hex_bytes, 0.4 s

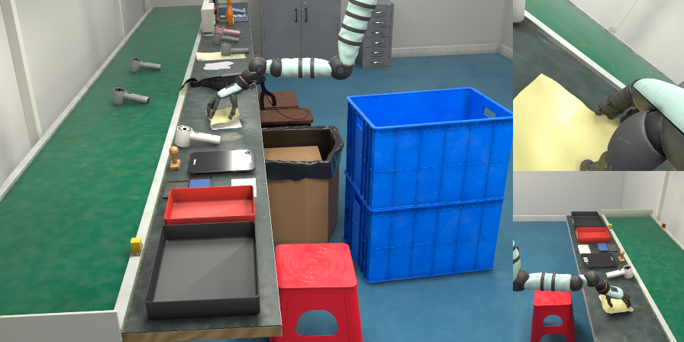R -158 774 2221, -15 99 -6, -99 -15 -7, 65, tips 15 24 124, 25 100 126, 5 108 126, -16 109 121, -38 95 105. Base. Camera 792, -2 42 91, 100 4 0

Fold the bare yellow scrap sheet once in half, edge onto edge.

7FC7F982791282B810522800800800800800800800800800800800800800800800800800800
